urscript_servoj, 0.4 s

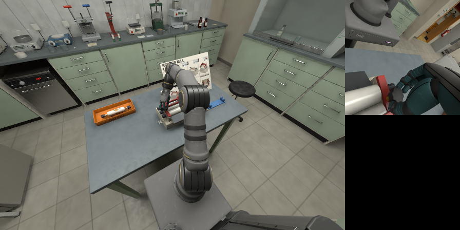R joints 28 36 13 72 17 101 -138, 450 -80 141, 0 0 -100, -53 85 0, 26, tips 13 20 104, 18 58 105, 3 60 105. Torso joints 514. Base. Head -29 50. Camera 7 121 642, 56 -32 -76, -49 -87 0
servoj([0.4969, 0.6265, 0.2318, 1.2564, 0.2914, 1.7602, -2.4157])
rq_move(172)
set_thumb([0.013, 0.020, 0.104])
set_index([0.018, 0.058, 0.105])
set_middle([0.003, 0.060, 0.105])
set_torso([0.514])
set_base([0.000, 0.000, 0.0000])
set_head([-0.5109, 0.8689])

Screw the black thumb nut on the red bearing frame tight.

servoj([0.4944, 0.6283, 0.2331, 1.2534, 0.2859, 1.7623, -2.4207])
rq_move(231)
set_thumb([0.014, 0.028, 0.102])
set_index([0.017, 0.050, 0.104])
set_middle([0.004, 0.055, 0.104])
set_base([0.000, 0.000, 0.0006])
set_head([-0.5096, 0.8678])
